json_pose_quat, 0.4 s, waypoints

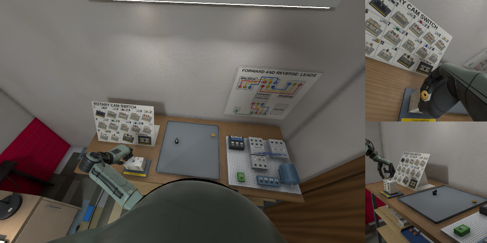R 390 429 113, 0 0 -100, 95 -31 0, 30, tips 19 32 148, 31 81 150, 8 81 150, -13 48 80. Base. Camera 103 16 952, 60 13 -79, 21 -98 0
{"arm": {"position": [0.390, 0.429, 0.113], "rotation": [0.001, 0.808, 0.589, -0.003], "gripper": 0.030, "thumb": [0.019, 0.032, 0.148], "index": [0.031, 0.081, 0.150], "middle": [0.008, 0.081, 0.150], "ring": [-0.013, 0.048, 0.080]}, "base": [0.000, 0.000, 0.000]}

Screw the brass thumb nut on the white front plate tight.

{"arm": {"position": [0.391, 0.428, 0.113], "rotation": [0.001, 0.655, 0.756, -0.003]}}
